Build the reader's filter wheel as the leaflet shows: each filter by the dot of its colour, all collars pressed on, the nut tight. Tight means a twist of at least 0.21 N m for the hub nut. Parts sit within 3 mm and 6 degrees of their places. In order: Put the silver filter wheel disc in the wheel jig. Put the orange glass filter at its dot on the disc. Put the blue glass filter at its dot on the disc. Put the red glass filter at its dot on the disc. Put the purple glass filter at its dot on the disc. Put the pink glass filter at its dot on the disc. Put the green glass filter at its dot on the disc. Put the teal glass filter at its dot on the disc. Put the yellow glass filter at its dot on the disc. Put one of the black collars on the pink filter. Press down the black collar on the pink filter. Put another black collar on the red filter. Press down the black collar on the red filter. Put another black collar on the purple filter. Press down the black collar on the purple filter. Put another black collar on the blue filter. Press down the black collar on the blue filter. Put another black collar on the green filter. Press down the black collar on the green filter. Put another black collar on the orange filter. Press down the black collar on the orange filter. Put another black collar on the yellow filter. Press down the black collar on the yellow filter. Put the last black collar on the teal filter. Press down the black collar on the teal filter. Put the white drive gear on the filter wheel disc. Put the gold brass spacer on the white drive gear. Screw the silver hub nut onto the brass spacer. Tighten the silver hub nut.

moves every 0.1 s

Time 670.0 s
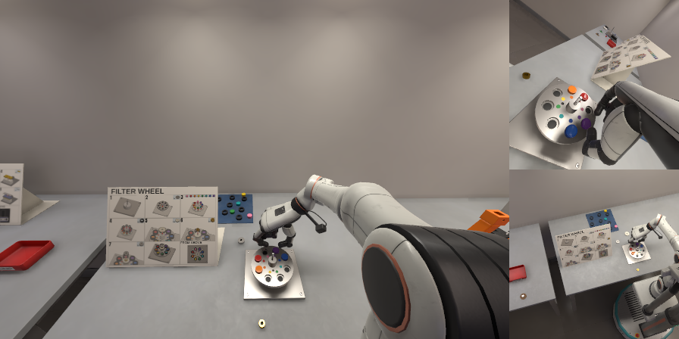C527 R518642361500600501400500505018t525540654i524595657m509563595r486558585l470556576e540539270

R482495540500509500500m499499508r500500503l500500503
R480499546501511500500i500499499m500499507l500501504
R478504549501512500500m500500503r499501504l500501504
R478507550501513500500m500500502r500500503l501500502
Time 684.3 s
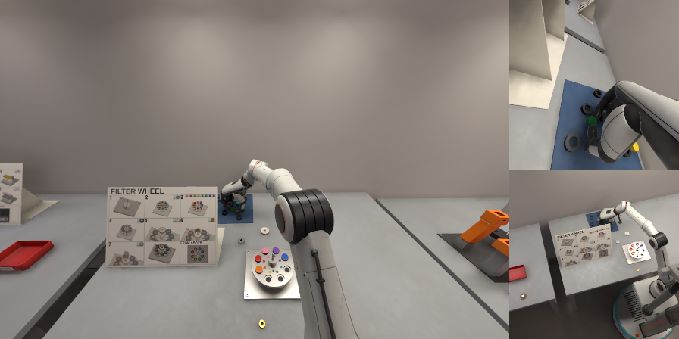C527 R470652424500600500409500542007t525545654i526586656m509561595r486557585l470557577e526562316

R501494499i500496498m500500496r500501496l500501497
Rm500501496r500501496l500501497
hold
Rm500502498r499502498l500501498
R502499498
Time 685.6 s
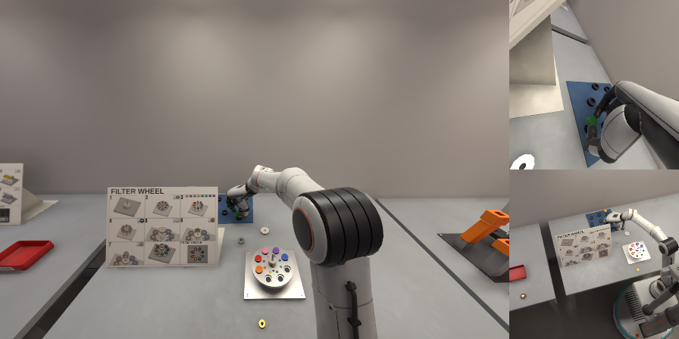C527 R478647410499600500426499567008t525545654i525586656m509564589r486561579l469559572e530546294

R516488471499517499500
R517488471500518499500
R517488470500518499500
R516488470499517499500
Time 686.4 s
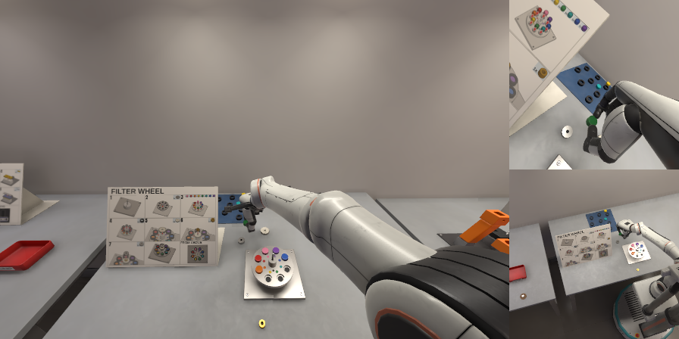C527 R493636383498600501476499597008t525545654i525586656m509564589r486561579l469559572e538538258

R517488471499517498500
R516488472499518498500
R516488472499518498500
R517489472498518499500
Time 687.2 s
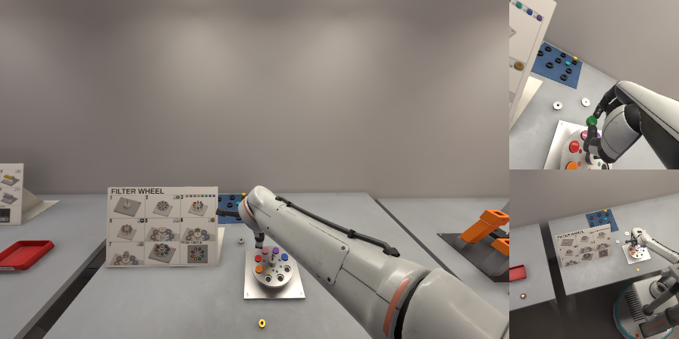C527 R508627357499600502531499595008t525545654i525586656m509564589r486561579l469559572e551542234

R517494472498518499500
R516496472498518499500
R516498472498518498500
R517501471498519498500
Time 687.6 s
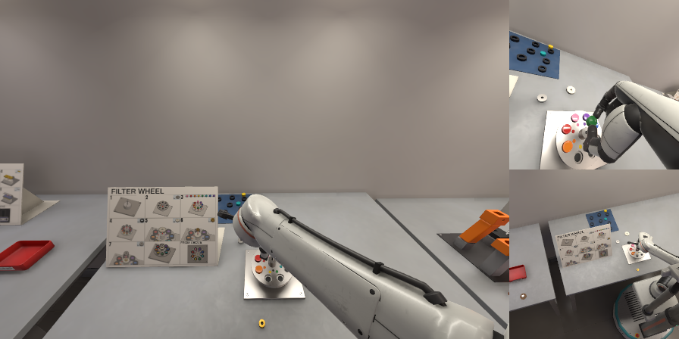C527 R515626345499600502556499583008t525545654i525586656m509564589r486561579l469559572e558545228

R516509473498518499500
R515518474498517499500
R512527478498514499500
R510531484498511499500
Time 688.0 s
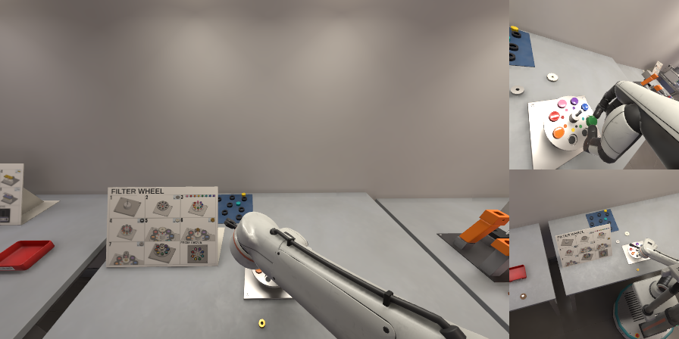C527 R521633334499600502574499567008t525545654i525586656m509564589r486561579l469559572e562547227

R506527491498506499500
R503519496
R501509498499501500500
R501502499
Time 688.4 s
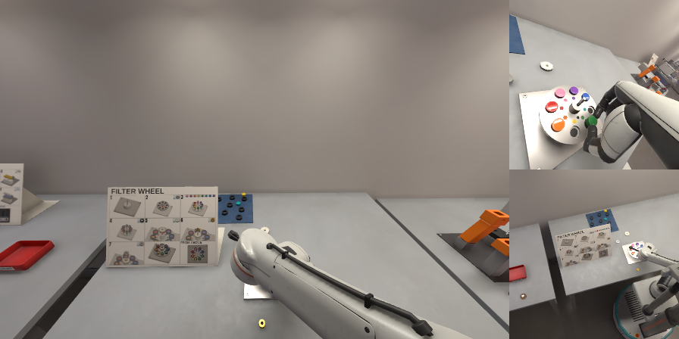C527 R523642331500600500578500562008t525545654i525586656m509564589r486561579l469559572e561546229

hold
hold
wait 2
R500500501
R500501501
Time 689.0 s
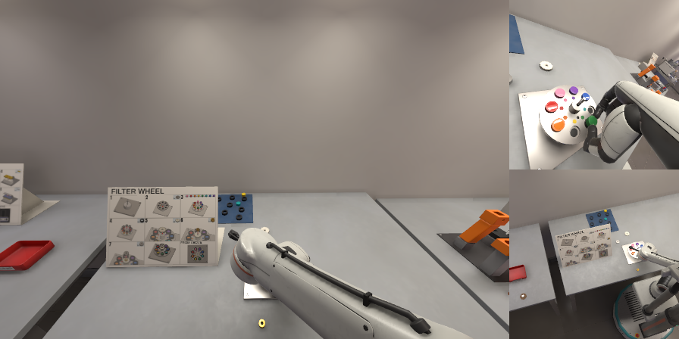C527 R523642331500600500578500562008t525545654i525586656m509564589r486561579l469559572e561546229

hold
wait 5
R500501500
R500503500t499504499
R500504499
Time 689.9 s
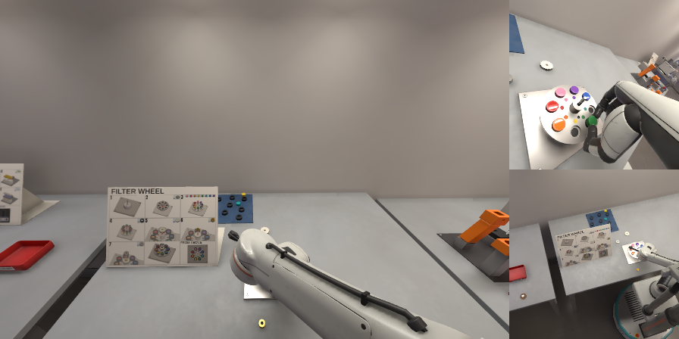C527 R522643331500600500578500562008t525545654i525586656m509564589r486561579l469559572e560545229

R500504500t500503499i501497499
R500503500t501501500i500499500
Rt501499500i500501500
Rt501498500
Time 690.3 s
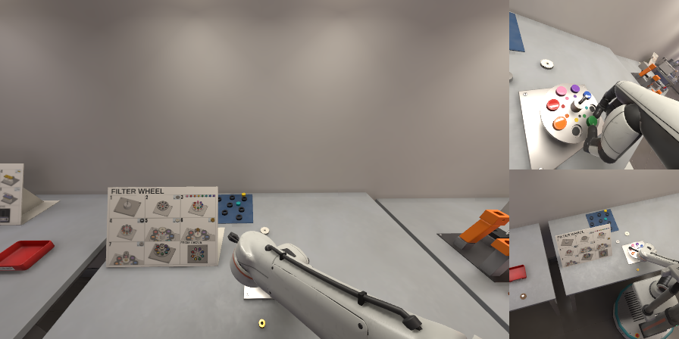C527 R522644331500600500578500562009t525545655i525586656m509564589r486561579l469559572e560545230

Rt500498500i499502500
Rt500498500i499503500
hold
Ri500503500
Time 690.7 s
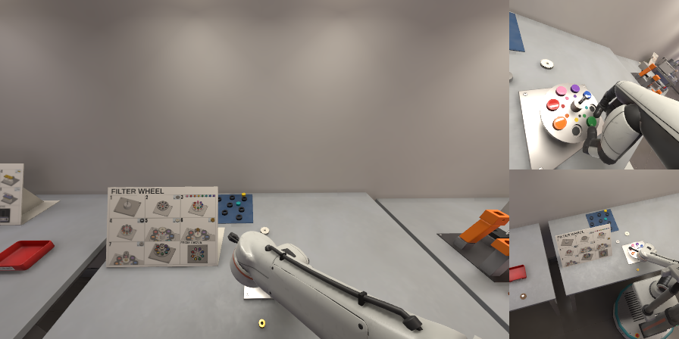C527 R522644331500600500578500562013t525542655i525589656m509564589r486561579l469559572e560545230

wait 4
R500499500i499500500r501500500l499500500
hold
Rm500499505r500499502l500498503
Rm500498510r499499505l501499505
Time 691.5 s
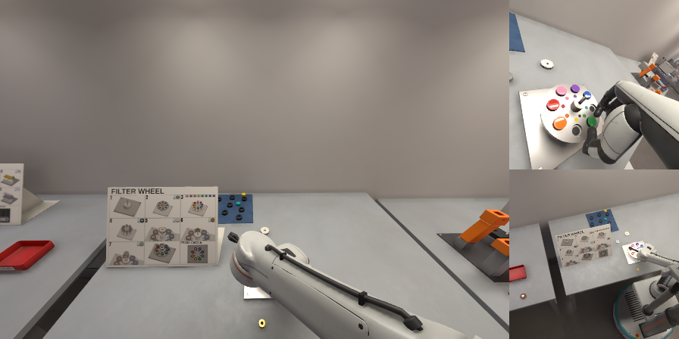C527 R522644331500600500578500562014t525542655i525590656m509563592r487560581l468558574e560545230

Ri500501500m500497511r500495507l502498508
R501498501t500498500i500503500m500499510r500498508l501500505
R499491505500498500500m500500506l500500504
R496482510500495500500m500501504r499501505l500500502
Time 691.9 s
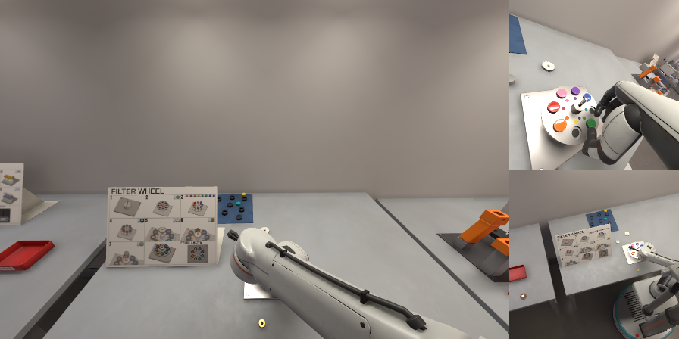C527 R522641332500600500577500564016t525540655i525593656m509562603r486558589l469557580e560545230

R493475517500491500500l500500502
R490471524500487500500m500500502r500500503l500500502
R488472530500485500500r500500503l501499502
R487474533500483500500
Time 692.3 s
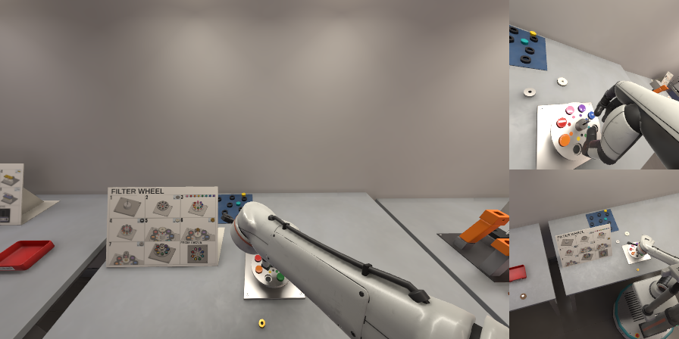C527 R517629344500600499562500578017t525540655i525593656m509562606r486557593l469557583e557544230

R486484534501482500500l501499501
R486493535502482501500l501499501
R486500534501483501500
R486502535501482501500
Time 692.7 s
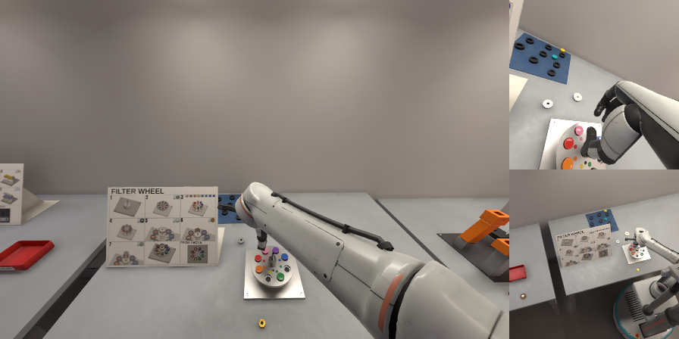C527 R510627359501600498539501592017t525540655i525593656m509562606r486557594l470556584e550541236

R486505534502482501500
R486506534502482502500
R486507534502483502500
R486508535502482502500
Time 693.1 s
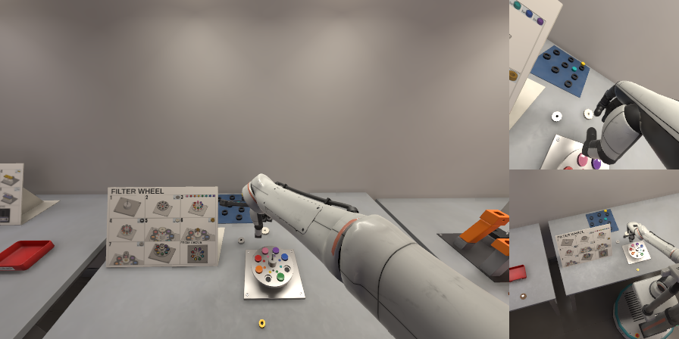C527 R504630374501600498512502599017t525540655i525593656m509562606r486557594l470556584e543539247

R486510534502482501500
R486512534502482501500
R486512534502482502500
R486512535502482502500
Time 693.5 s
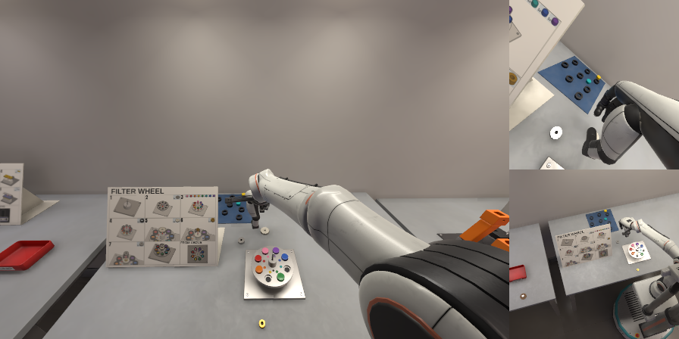C527 R498634388501600499486502599017t525540655i525593656m509562606r486557594l470556584e537538262

R486512534502483502500
R486513534501483502500
R486513534501482502500
R486513534501483502500
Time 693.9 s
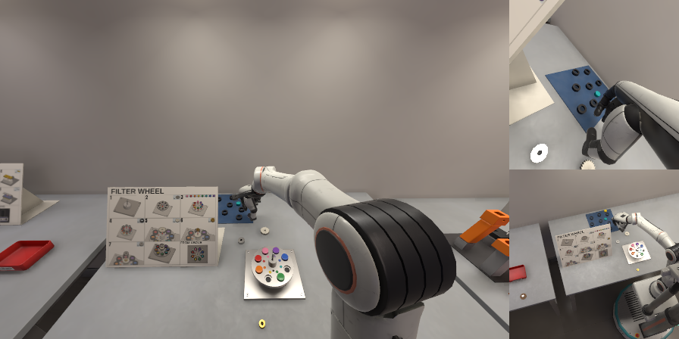C527 R491641405501600499457502590017t525540655i525593656m509562606r486557594l470556584e533541280

R486512534501483502500
R486512533501482502500
R485511534501482502500
R485511533501483502500
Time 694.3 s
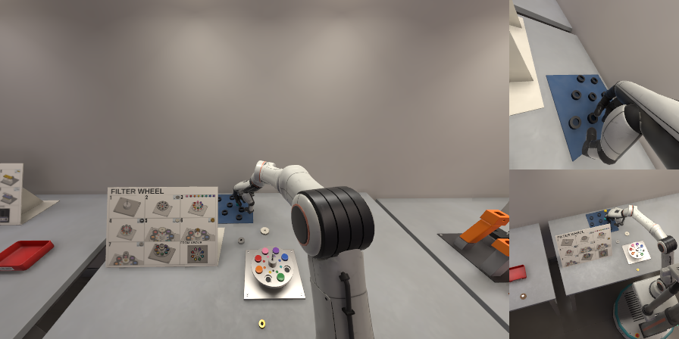C527 R485645419501600499436502577017t525540655i525593656m509562606r486557594l470556584e530550300

R485510534501482502500
R485508533501483502500
R487506530501484502500
R488505526501486501500
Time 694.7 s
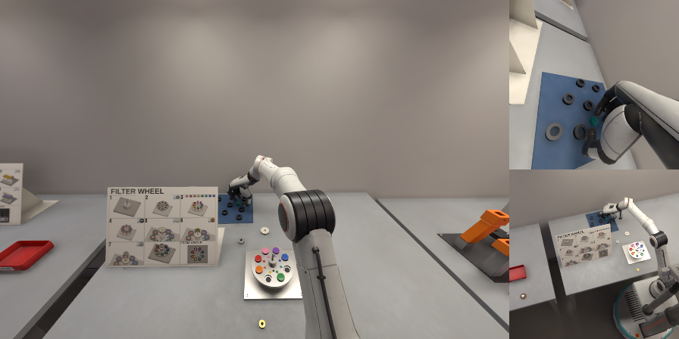C528 R478649435501600500417501555017t525540655i525593656m509562606r486557594l470556584e528564318

R491504519500490501500
R494502511500494502500
R498500505
hold
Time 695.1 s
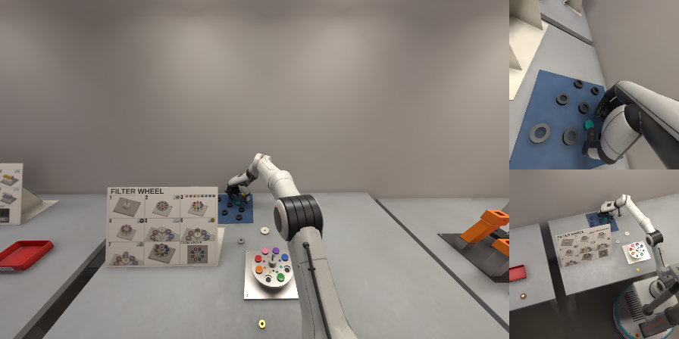C528 R476651439500600499413500548017t525540655i525593656m509562606r486557594l470556584e527574327

hold
hold
hold
hold
R501498498
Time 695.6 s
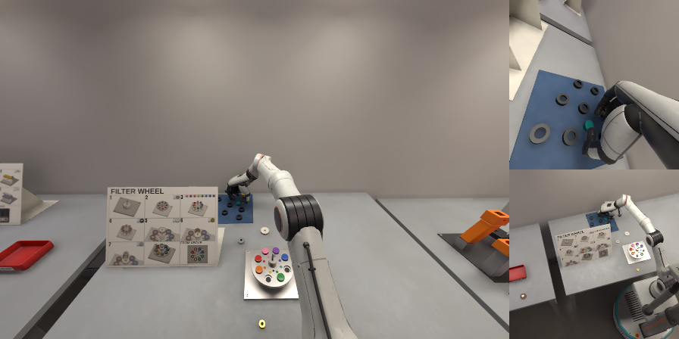C527 R476651439500600500413500549017t525540655i525593656m509562606r486557594l470556584e527573327

hold
hold
hold
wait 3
R502501498
